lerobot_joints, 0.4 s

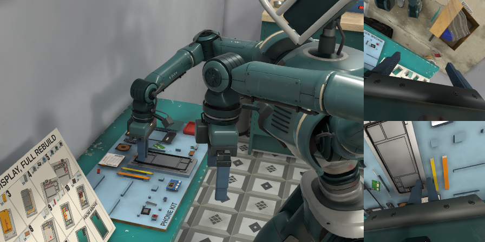R joints 79 56 -96 104 -100 77 -110, 439 -267 839, 0 0 -100, 35 94 0, 14. L joints -6 123 27 128 -53 84 -134, 306 282 1098, 0 0 -100, 0 100 0, 110. Torso joints 380. Base. Camera 456 1147 1625, -8 -90 -43, -100 7 4
{"right_j1.pos": 79.2, "right_j2.pos": 56.3, "right_j3.pos": -96.2, "right_j4.pos": 104.4, "right_j5.pos": -99.8, "right_j6.pos": 76.8, "right_j7.pos": -110.0, "right_grip.pos": 12, "left_j1.pos": -5.9, "left_j2.pos": 122.7, "left_j3.pos": 26.6, "left_j4.pos": 128.3, "left_j5.pos": -53.1, "left_j6.pos": 83.6, "left_j7.pos": -134.3, "left_grip.pos": 100, "t1.pos": 380.4, "forward.pos": 0.0, "left.pos": 0.0, "turn_left.pos": 0.0}

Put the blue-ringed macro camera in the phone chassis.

{"right_j1.pos": 79.0, "right_j2.pos": 46.9, "right_j3.pos": -96.4, "right_j4.pos": 111.4, "right_j5.pos": -102.4, "right_j6.pos": 79.4, "right_j7.pos": -93.5, "right_grip.pos": 16, "left_j1.pos": -5.8, "left_j2.pos": 122.7, "left_j3.pos": 26.6, "left_j4.pos": 128.1, "left_j5.pos": -52.9, "left_j6.pos": 83.8, "left_j7.pos": -134.4, "left_grip.pos": 100, "t1.pos": 379.3, "forward.pos": -0.1, "left.pos": 0.0, "turn_left.pos": 0.0}
